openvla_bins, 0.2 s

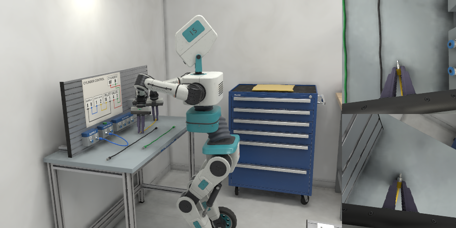R -117 38 2568, 5 92 39, 100 -3 -7, 13. L -203 119 2232, -1 100 5, -97 -2 25, 13. Base. Camera 621, -4 -97 -22

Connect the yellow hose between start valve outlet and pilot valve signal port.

128 111 117 128 119 128 0 128 108 128 130 139 134 0 128 128 128
